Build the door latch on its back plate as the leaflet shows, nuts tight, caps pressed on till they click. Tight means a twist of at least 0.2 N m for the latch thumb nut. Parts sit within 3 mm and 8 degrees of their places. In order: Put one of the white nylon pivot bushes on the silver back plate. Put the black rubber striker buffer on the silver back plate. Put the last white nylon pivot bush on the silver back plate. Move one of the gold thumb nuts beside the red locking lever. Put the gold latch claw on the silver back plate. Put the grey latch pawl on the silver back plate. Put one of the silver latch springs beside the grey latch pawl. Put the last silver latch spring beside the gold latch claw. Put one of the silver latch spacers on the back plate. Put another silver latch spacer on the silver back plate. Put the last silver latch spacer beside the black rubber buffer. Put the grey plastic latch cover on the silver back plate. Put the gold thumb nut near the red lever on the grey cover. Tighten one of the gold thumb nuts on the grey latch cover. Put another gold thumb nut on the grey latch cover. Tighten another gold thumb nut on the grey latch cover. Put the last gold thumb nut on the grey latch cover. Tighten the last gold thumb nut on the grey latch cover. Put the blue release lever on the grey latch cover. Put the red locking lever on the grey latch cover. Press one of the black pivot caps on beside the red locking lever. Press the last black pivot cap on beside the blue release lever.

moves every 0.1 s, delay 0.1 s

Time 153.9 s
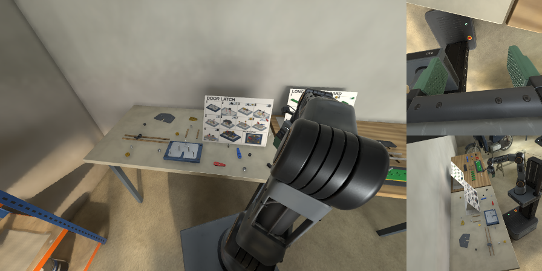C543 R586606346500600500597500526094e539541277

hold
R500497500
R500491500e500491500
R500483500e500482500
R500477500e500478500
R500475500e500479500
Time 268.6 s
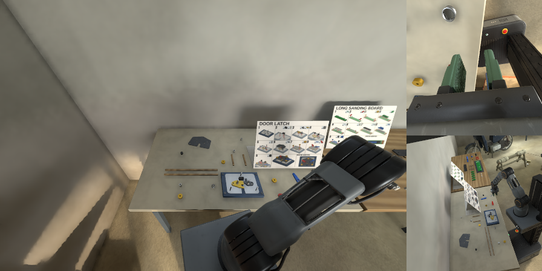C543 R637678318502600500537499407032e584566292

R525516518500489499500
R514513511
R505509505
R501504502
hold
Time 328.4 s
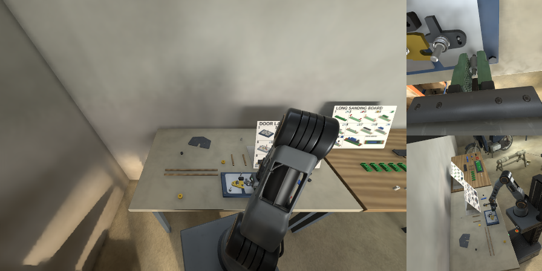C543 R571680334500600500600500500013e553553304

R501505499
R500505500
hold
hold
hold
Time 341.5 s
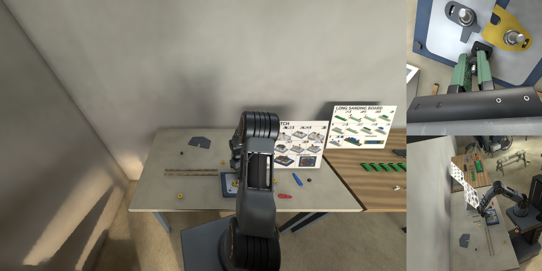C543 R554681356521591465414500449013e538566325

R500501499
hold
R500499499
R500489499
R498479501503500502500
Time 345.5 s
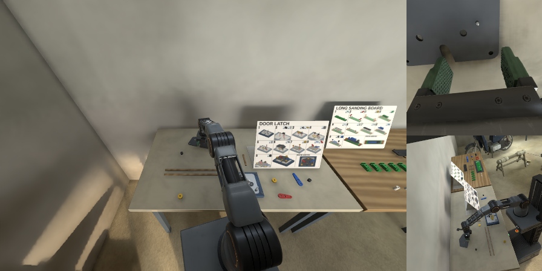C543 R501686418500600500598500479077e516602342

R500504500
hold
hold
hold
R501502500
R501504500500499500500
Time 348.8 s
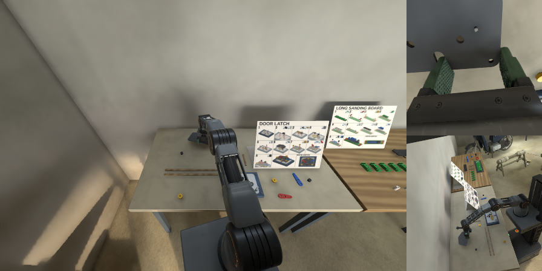C543 R502674416500600500598500481072e518589338

R528489463500496501500
R531496459499496500500
R533500458499496500500
R533501458500496500500
R532501458500496500500
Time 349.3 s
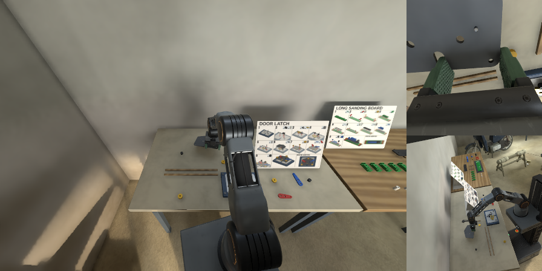C543 R518670394500600500599500489072e526567326

R531500459500495500500
R531500459499495500500
R531500458499495499500
R532500458500496499500
R533500458500496500500
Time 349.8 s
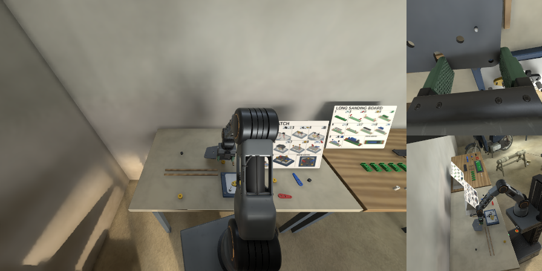C543 R535670371500600500600500498072e534556314

R534499458500495500500
R534499458500495500500
R533499458499496500500
R532499459499497500500
R529499462500498499500
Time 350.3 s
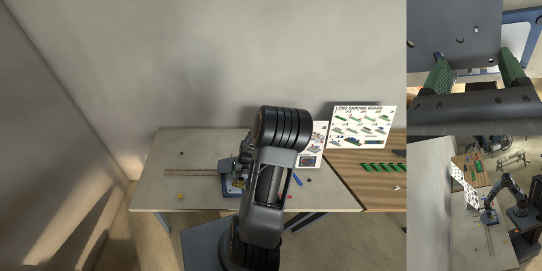C543 R554670348499600500600501506072e542549302

R525500466500499499500
R518501475
R512503484
R507504492
R504504496
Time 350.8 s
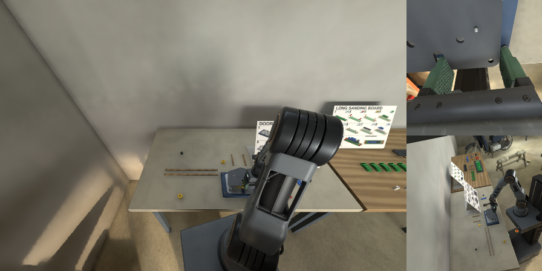C543 R564671334500600500600500508072e546547296

hold
R500501500
hold
hold
hold
R500501500
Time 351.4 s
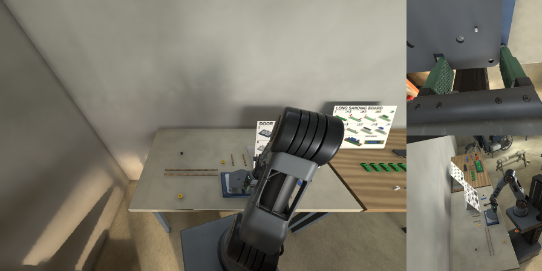C543 R564672333500600500600500508072e547547297

R500502500
R501503500500499500500
R501504500
R500505500
R500506500
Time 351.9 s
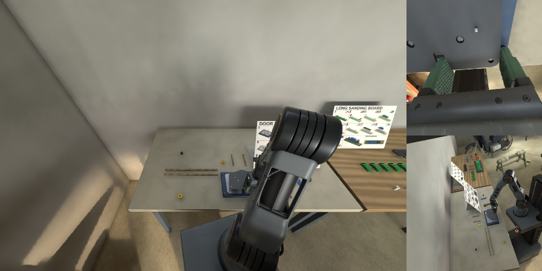C543 R565674333500600500600500509072e548548299

R501506500
R501505500
R501505500
R501505500
R501505500
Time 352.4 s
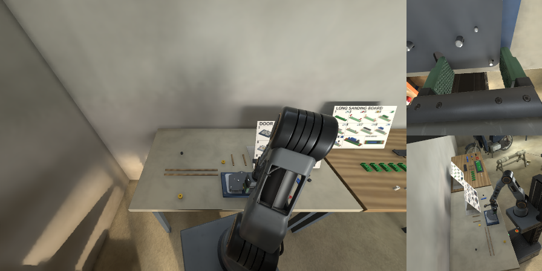C543 R565677333500600500600500509072e549550302

R501506499
hold
R501500500
hold
hold
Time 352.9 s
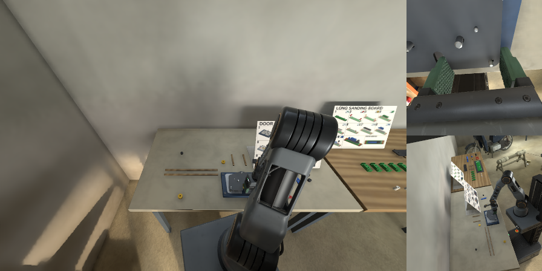C543 R565677333500600500600500509072e549550301

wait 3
R501501500
R500503499
R500506499500501500500
hold
hold
R500507499
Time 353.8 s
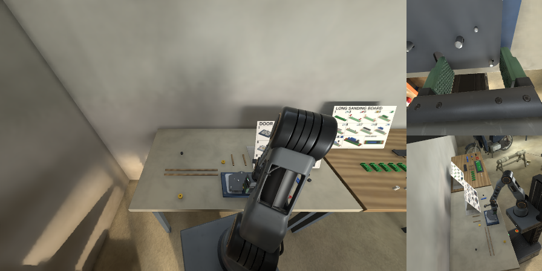C543 R565677333500600500600500509072e549550302

R500509499
R499512500
R499513500
R499513500499501500500
hold
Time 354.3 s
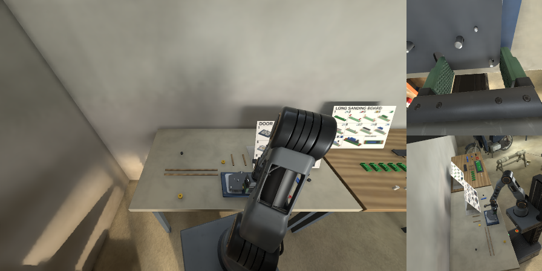C543 R565677334500600501600500508072e549550303

R499513500
R500500501500500500500
R500500500
hold
hold
hold
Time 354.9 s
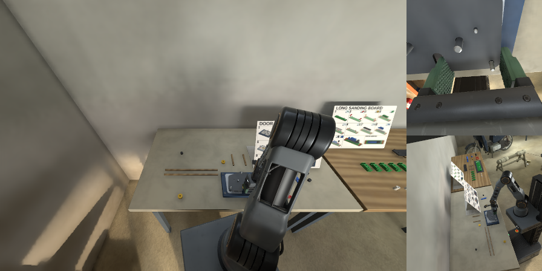C543 R564679333500600501600500507072e550551303

hold
R500501499
R500502499499500500514
R500502499499500500504
hold
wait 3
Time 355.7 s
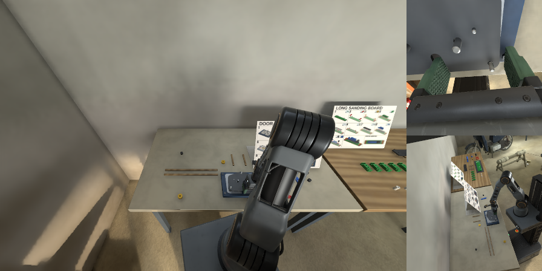C543 R565680333500600500600500507082e550551304

hold
hold
R500498500
R501490500
R502482500500499500500
